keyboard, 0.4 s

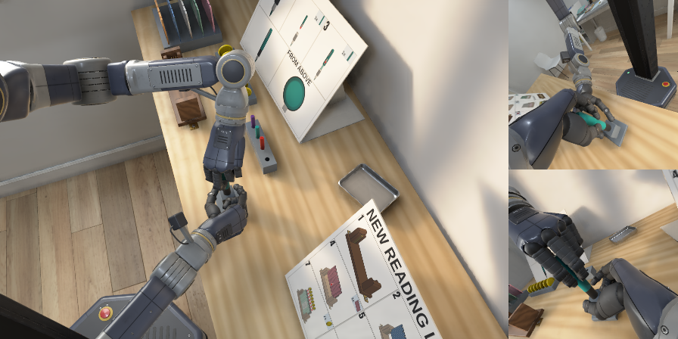R -113 818 468, -13 34 93, 99 0 14, 19, tips 15 23 125, 15 70 126, 6 44 74, -10 40 66, -21 39 60. L -116 764 474, 0 100 0, 29 0 96, 7, tips 16 -36 123, 23 -56 124, 6 -61 125, -10 -40 61, -20 -39 55. Base. Camera 1666, -5 84 54, 100 6 0

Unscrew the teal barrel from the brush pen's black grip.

R> x7 thumb 1 6 0 index 1 -5 0 L> x7 thumb -2 7 3 index 1 -4 1 middle 0 -4 2 ring 0 0 -1 little -1 -1 -3
